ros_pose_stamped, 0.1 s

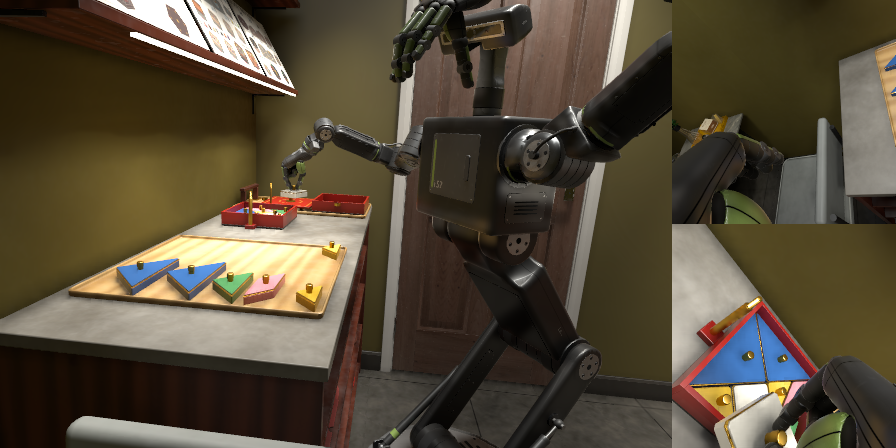R 282 -620 1000, -12 -22 -97, 89 -45 0, 2, tips 15 34 124, 16 57 125, 6 45 63, -11 43 56, -22 41 51. L 341 253 1275, 0 0 -100, -100 0 0, 96, tips 15 12 123, 21 -106 124, 4 -106 125, -13 -107 122, -28 -104 102. Base. Camera 705 789 1196, -38 -90 -22, -93 38 4
right_pose: {position: {x: 0.2824, y: -0.6204, z: 1.0005}, orientation: {x: 0.845, y: 0.519, z: -0.109, w: 0.066}}
right_gripper: {position: 0.0019}
right_thumb: {thumb_x: 0.0149, thumb_y: 0.0339, thumb_z: 0.1241}
right_index: {index_x: 0.0159, index_y: 0.0566, index_z: 0.1255}
right_middle: {middle_x: 0.0064, middle_y: 0.0451, middle_z: 0.0630}
right_ring: {ring_x: -0.0105, ring_y: 0.0427, ring_z: 0.0564}
right_little: {little_x: -0.0220, little_y: 0.0414, little_z: 0.0509}
left_pose: {position: {x: 0.3412, y: 0.2531, z: 1.2751}, orientation: {x: 0.708, y: -0.707, z: 0.000, w: 0.000}}
left_gripper: {position: 0.0960}
left_thumb: {thumb_x: 0.0150, thumb_y: 0.0120, thumb_z: 0.1231}
left_index: {index_x: 0.0211, index_y: -0.1057, index_z: 0.1242}
left_middle: {middle_x: 0.0040, middle_y: -0.1062, middle_z: 0.1253}
left_ring: {ring_x: -0.0126, ring_y: -0.1069, ring_z: 0.1215}
left_little: {little_x: -0.0282, little_y: -0.1044, little_z: 0.1022}
base: {forward: 0.0000, left: 0.0000, turn_left: 0.000}

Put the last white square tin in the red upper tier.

right_pose: {position: {x: 0.2486, y: -0.6586, z: 1.0013}, orientation: {x: 0.857, y: 0.499, z: -0.110, w: 0.065}}
right_gripper: {position: 0.0004}
right_thumb: {thumb_x: 0.0162, thumb_y: 0.0504, thumb_z: 0.1182}
right_index: {index_x: 0.0188, index_y: 0.0398, index_z: 0.1188}
right_middle: {middle_x: 0.0063, middle_y: 0.0450, middle_z: 0.0636}
right_ring: {ring_x: -0.0103, ring_y: 0.0424, ring_z: 0.0567}
right_little: {little_x: -0.0215, little_y: 0.0414, little_z: 0.0512}
left_pose: {position: {x: 0.3411, y: 0.2531, z: 1.2760}, orientation: {x: 0.708, y: -0.707, z: 0.000, w: 0.001}}
